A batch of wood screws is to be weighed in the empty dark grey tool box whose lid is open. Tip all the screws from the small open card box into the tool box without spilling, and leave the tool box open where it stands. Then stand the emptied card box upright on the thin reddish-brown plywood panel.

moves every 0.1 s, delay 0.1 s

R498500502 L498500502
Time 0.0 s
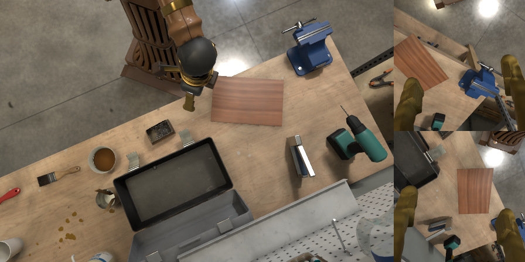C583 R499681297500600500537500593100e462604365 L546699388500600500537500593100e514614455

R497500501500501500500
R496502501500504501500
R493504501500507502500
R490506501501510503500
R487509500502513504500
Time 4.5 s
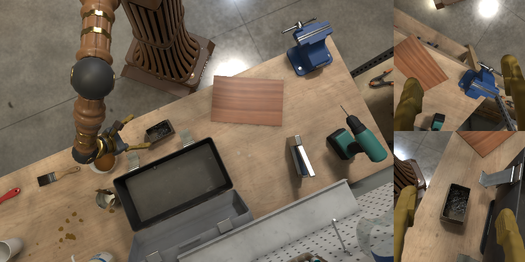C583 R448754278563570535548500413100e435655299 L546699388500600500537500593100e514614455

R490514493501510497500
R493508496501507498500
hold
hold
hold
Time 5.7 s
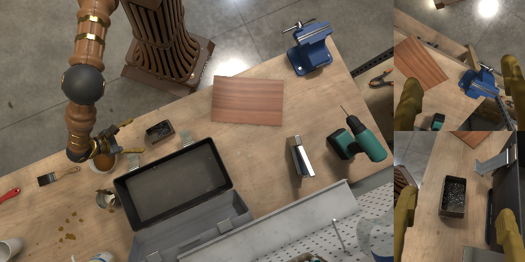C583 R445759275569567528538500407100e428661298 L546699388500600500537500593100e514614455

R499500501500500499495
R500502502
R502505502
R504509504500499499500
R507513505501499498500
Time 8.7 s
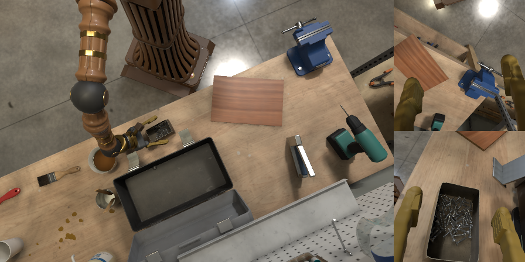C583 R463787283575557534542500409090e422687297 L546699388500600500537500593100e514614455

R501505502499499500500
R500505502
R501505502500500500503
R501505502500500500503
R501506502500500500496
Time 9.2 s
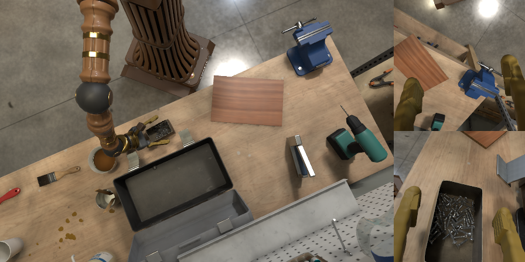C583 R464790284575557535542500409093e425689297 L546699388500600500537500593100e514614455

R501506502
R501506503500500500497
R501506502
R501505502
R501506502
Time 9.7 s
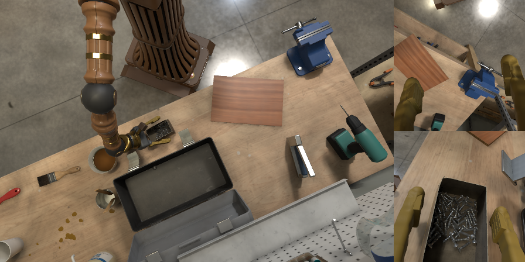C583 R465793284575557535542500409086e427692297 L546699388500600500537500593100e514614455

R501506502
R501506502
R501505502499499500503
R501505502499499500503
R501505502500499500503
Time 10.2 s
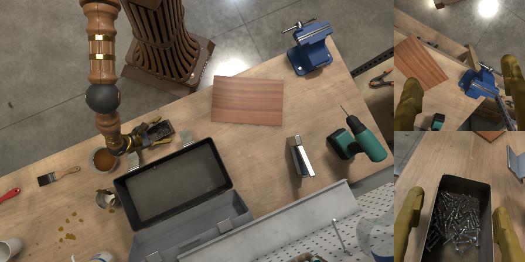C583 R466796285574557535543499410089e429695298 L546699388500600500537500593100e514614455

R500505502500500500495
R500504502
R499503502
hold
hold
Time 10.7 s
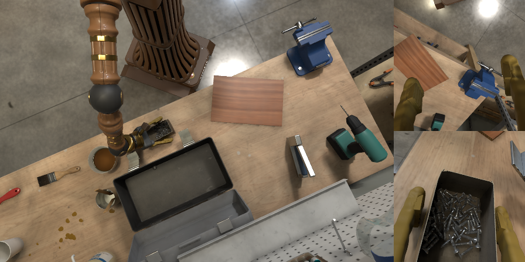C583 R466798285574557535543499410084e430698298 L547699388500600500537500593100e514614455

hold
hold
hold
R499500503501500500490
R499500503501500500490
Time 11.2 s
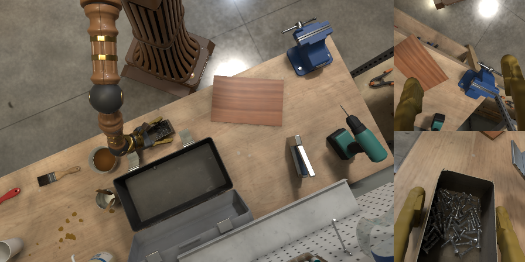C583 R466798285574558535543499410082e430698298 L546699388500600500537500593100e514614455

R499500503501500500490
hold
R499500502500501499490
R499500502500501499490
R499500502500501499490
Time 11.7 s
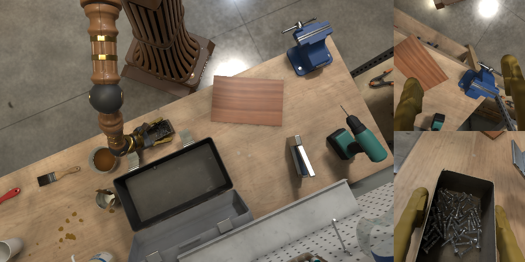C583 R466798285574558536543500410077e430698298 L546699388500600500537500593100e514614455

hold
hold
hold
hold
hold
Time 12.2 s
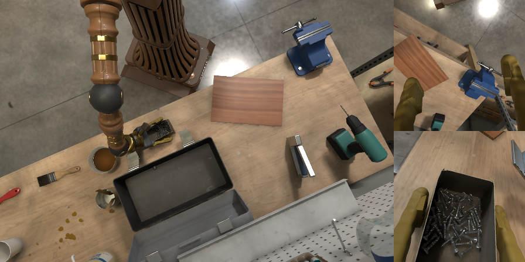C583 R466798285574558536543500410077e430698298 L546699388500600500537500593100e514614455

R499499501500500500500
hold
hold
hold
R499499501500500500514
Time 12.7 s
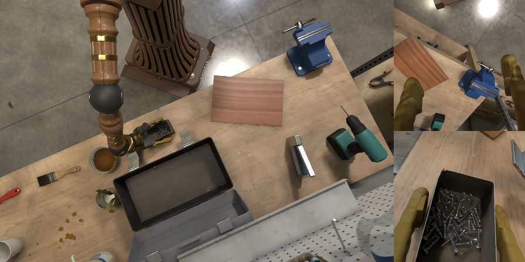C583 R466798285574558535543500410077e430698298 L546699388500600500537500593100e514614455

R499499501500500500513
hold
hold
hold
R499499502
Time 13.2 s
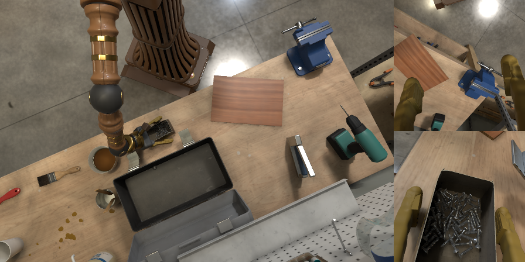C583 R466798285574558535543500410090e430698298 L546699388500600500537500593100e514614455

hold
R496500501499500500500
R494500499499500502500
R492500498498500503500
R492500497498500503500
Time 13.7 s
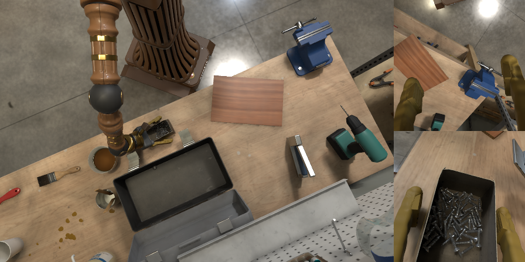C583 R465798285573559535543500410090e430697298 L547699388500600500537500593100e514614455

R492499497498500503500
R493499497498500503500
R493499497498500503500 L498499501
R493500498499500503500
hold
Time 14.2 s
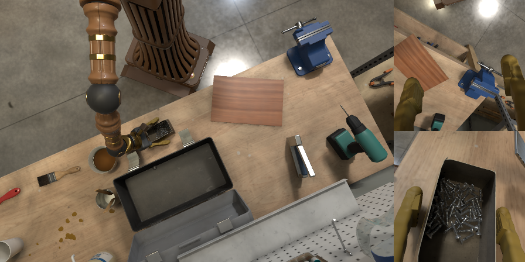C583 R463798283570563533544499410090e429695298 L547699388500600500537500593100e514614455

R496499500
hold
R498499501
hold
R499499501499499500484
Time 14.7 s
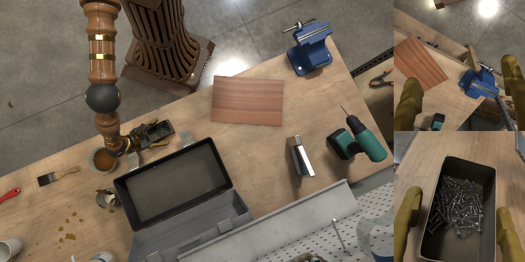C583 R462798283569564533544500410090e429695298 L546699388500600500537500593100e514614455

hold
hold
R499499501500500500500
R499499501500500500490
R499499501500500500490
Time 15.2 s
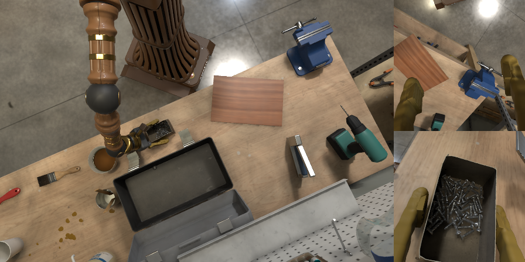C583 R462798283569564534544500410077e429695298 L546699388500600500537500593100e514614455

R499499501500500500490
hold
hold
hold
hold
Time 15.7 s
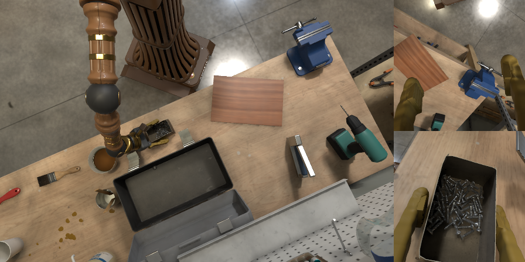C583 R462798283569564534544500410076e429695298 L546699388500600500537500593100e514614455

hold
R498496502
R498493502
R498487502
R497482503
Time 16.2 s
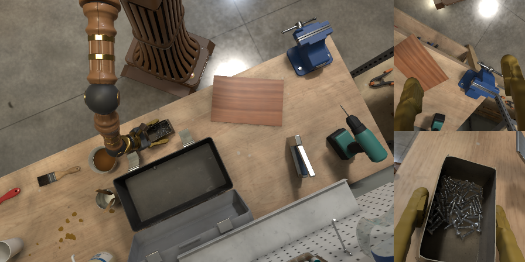C583 R462797283569564534544500410076e429694298 L546699388500600501537500593100e514614455

R497478503
R496475503
R497473502
R497471502500500500490
R497470502500500499490e503476498
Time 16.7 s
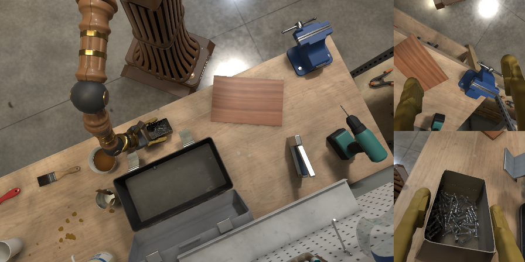C583 R461789284569565534544500410072e423685296 L546699388500600501537500593100e514614455

R497469502500500499500
R498470502
R499471502
R499472502
R498472502
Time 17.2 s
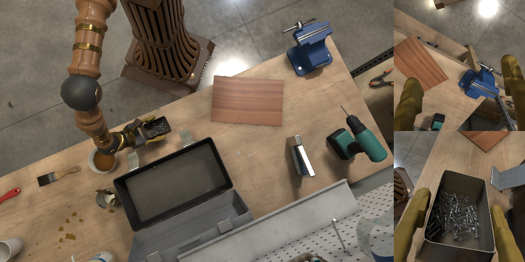C583 R461778284569564533544500410072e422674296 L546699388500600501537500593100e514613454

R498472503
R499472503
R499475502
R499478502
R498482502
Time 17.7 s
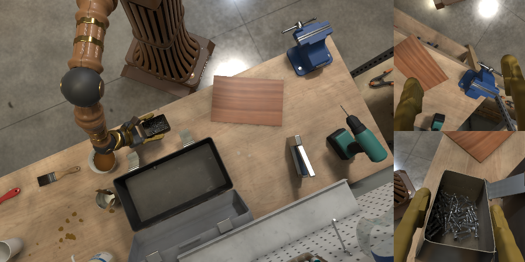C583 R461768285569564533544500410072e426664297 L546699388500600501537500593100e514613454

R498486501
R498491501
R498494501
hold
hold
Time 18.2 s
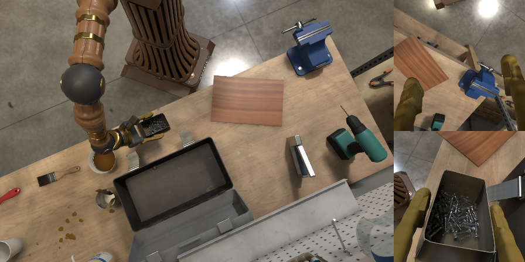C583 R461764284569564534544500410072e428660298 L546699388500600500537500593100e514613455

hold
hold
hold
hold
hold
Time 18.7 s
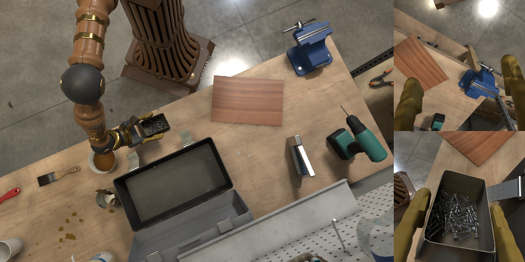C583 R461764284569564534544500410072e428660298 L546699388500600500537500593100e514613455

hold
hold
hold
hold
hold
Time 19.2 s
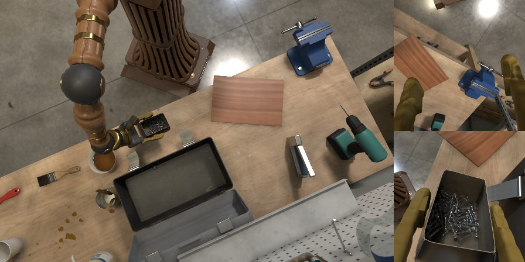C583 R461764284569564534544500410072e428660298 L546699388500600500537500593100e514613455

hold
hold
hold
hold
R498495501
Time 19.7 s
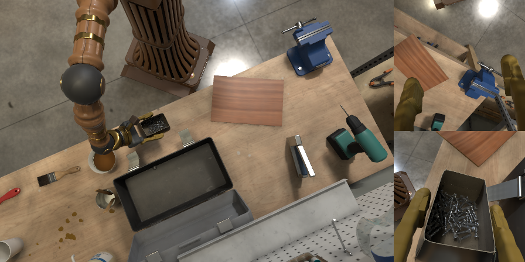C583 R461764284569564534544500410072e428660298 L546699388500600500537500593100e514613455

R499493501500501500500
R499489500500502500500
R499486499500502500500
R500483497500503500500
R500481496500504500500
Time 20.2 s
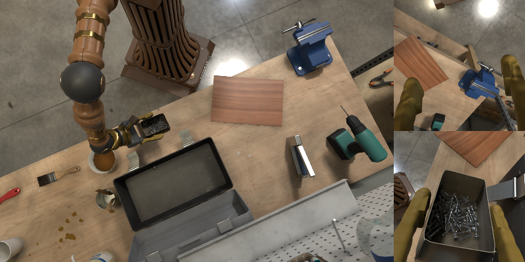C583 R461761284570564532542500409072e429658298 L546699388500600500537500593100e514613455

R500478494500505500500
R500476493500506500500
R501477490500508500500
R501481488500510500500
R502486485500512499500
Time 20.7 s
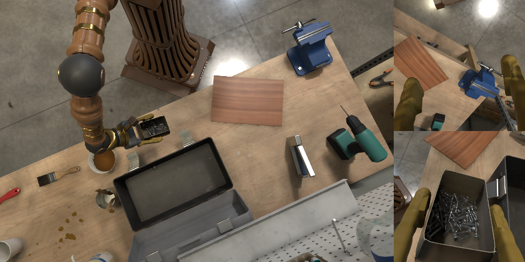C583 R462753280572564526533500406072e431651300 L546699388500600500537500593100e514613454

R504489483500513499500
R504492483500513500500
R504493483499513500500
R504493483499513500500
R504493483499513500500
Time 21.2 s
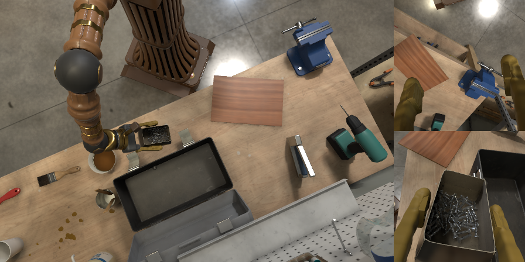C583 R465750273576564511515499401072e431647301 L546699388500600500537500593100e514613455

R504494482499513500500
R504494482499512500500
R504495481499512500500
R504495481499513501500
R504495481499513501500
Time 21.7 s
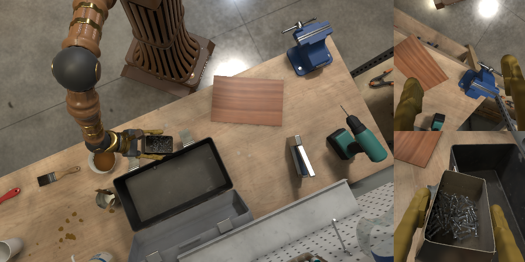C583 R467748264576564496496498400072e430646302 L546699388500600500537500593100e514613455

R503495481499513501500
R502496481498513500500
R501496480498513500500
R500497479498513501500
R499496478498512501500
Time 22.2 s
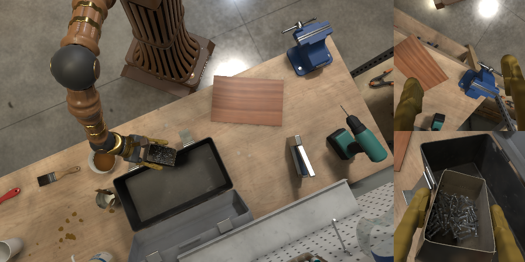C583 R469748255573565480477496403072e430645302 L546699388500600500537500593100e514613455

R497496476497511502500
R495497475496510503500e511506499
R493498476494508505500
R493498478492505506500
R493497480490501507500
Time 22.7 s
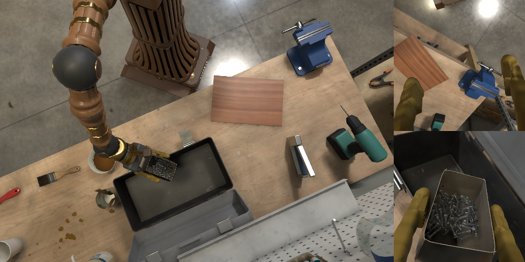C583 R468748243565567464462488408072e431645302 L546699388500600501537500593100e514614455

R493498481490499508500
R493498483491497509500
R493498485491497509500
R494498487491496509500
R494497488491495508500
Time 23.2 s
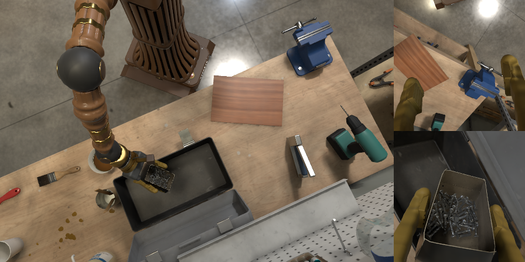C583 R466748235558569457468471410072e433647302 L546699388500600500537500593100e514614455

R494497489492494508500
R493497489492494508500
R493498490492494509500
R493498490492494509500
R494499492493494508500
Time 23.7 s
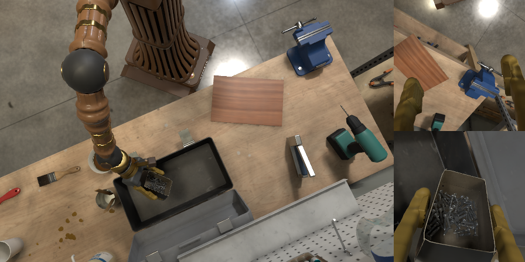C583 R464749229553571454481457412072e434648301 L546699388500600500537500593100e514614455

R495498493494494507500
R495498495495495506500
R495497496496496505500
R496496498497497504500
R496497499498498503500
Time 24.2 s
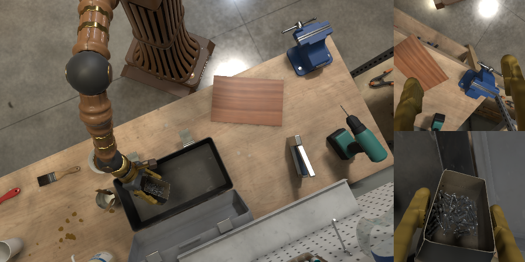C583 R462749226550573453490451413072e435649301 L546699388500600500537500593100e514614455

hold
hold
hold
hold
hold
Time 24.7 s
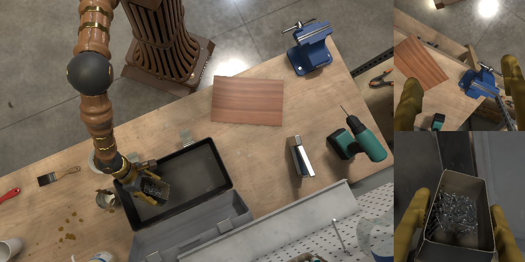C583 R462749225549573453492450414072e436650301 L546699388500600500537500593100e514614455

hold
R498496503
hold
hold
R498496503
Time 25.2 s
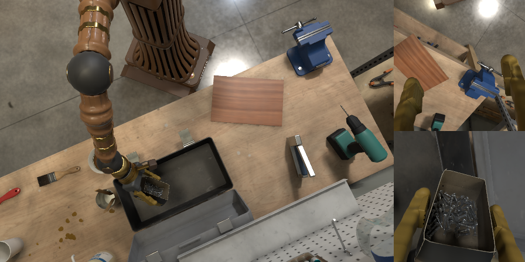C583 R462749226549573453492450414072e436650301 L546699388500600500537500593100e514614455

hold
hold
R498497503499499501500
R499497502499499502500
R499497502499498503500
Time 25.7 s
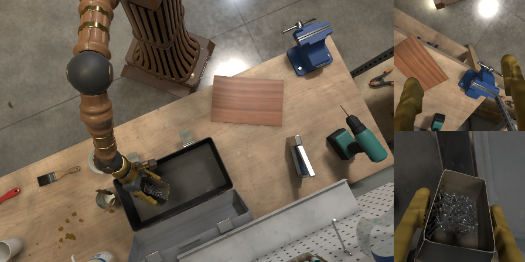C583 R462749226549573453493449414072e436650301 L546699388500600500537500593100e514614455

R500497501499497503500
R500497501499496504500
R500496501498495505500e522508500
R501496501498494506500
R501497502498493507500
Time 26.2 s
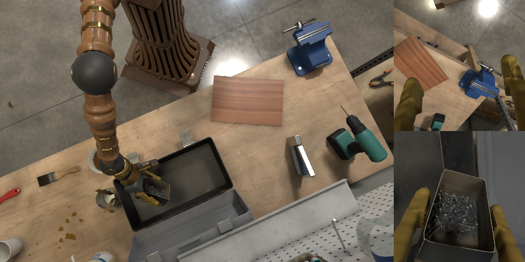C583 R463749225547576455502448415072e439650301 L546699388500600501537500593100e514614455

R502497501498493507500
R502497501497492507500
R501496501497492507500
R501496501497492507500
R501496501497492507500
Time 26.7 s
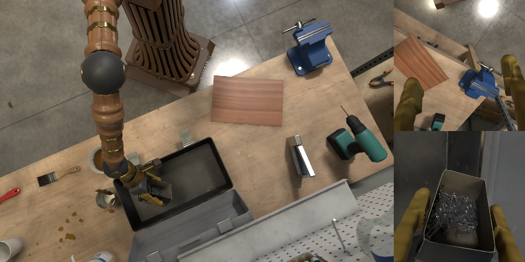C583 R465749225544579458517447417072e443651302 L546699388500600500537500593100e514614455

R501496501497492506500
R500497501497492506500
R500497501496492506500
R501496501496492505500
R501495501496492505500
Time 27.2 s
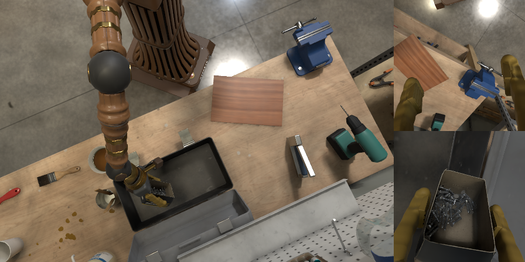C583 R466750224542581460530446422072e446651302 L546699388500600500537500593100e514614455

R501496501496492505500
R501497501496492505500
R501497501496491505500
R500496501496491505500
R500496501495491505500
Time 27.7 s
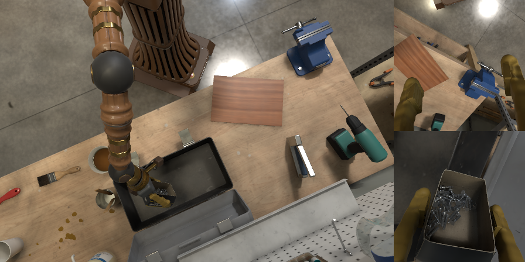C583 R467750223541582461544445429072e447652302 L546699388500600500537500593100e514614455

R500496501495492505500
R500497501495492504500
R499497501496492504500
R499497502496491504500
R499496502495491504500
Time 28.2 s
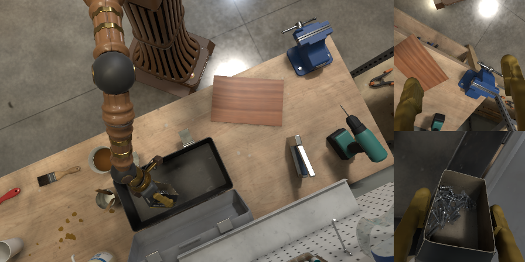C583 R469750223540583461556444439072e448653302 L546699388500600500537500593100e514614455

R500496502495491504500
R500496502495492504500
R500497502494492504500
R500497503494492503500
R499497503494492502500e512509499
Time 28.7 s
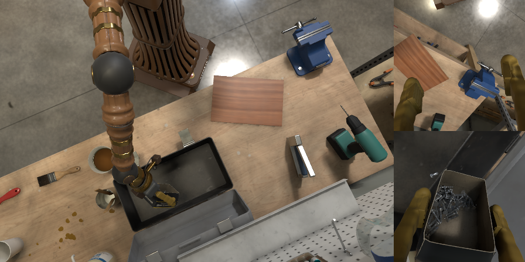C583 R470750223540583461567444451072e447653301 L546699388500600500537500593100e514614455

R499497504494492502500
R499497504493492502500
R500497505493492502500
R499497505493492502500
R500497505493492502500
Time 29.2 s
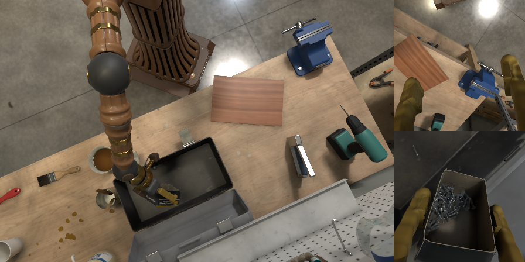C583 R471751223543580459574443464072e445652301 L547699388500600500537500593100e514614455

R500497505492492501500
R500497505492493500500
R499496505492493499500
R499496506492493499500
R498495506491494499500
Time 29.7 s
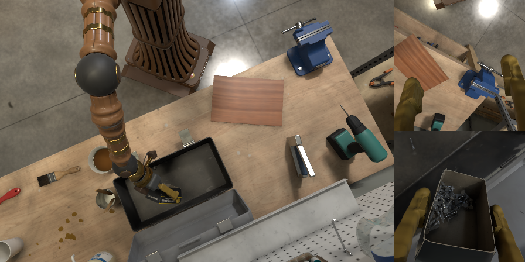C583 R472751224547576455577440479072e439652300 L546699388500600501537500593100e514614455

R499495506490495498500
R498495507491495497500
R498495507491495497500
R498495507491496496500e489510496
R498495506490497496500
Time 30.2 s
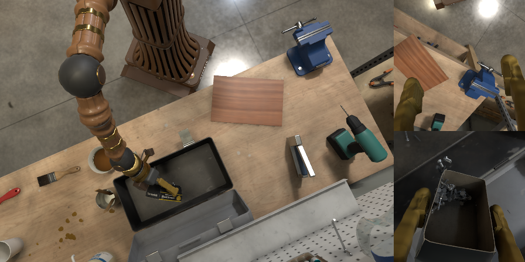C583 R472751226553568450577436493072e431652300 L546699388500600501537500593100e514614455

R497495506490497495500
R496495506491497495500
R496495506491497495500
R496494505491498495500
R496494506491499494500
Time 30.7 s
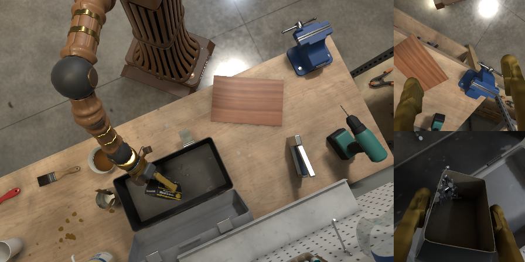C583 R471750227559557443572431505072e426653300 L546699388500600500537500593100e514614455

R495494505491499494500
R495494506491499494500
R494495506491499494500
R495495505492499494500
R495495504493499494500
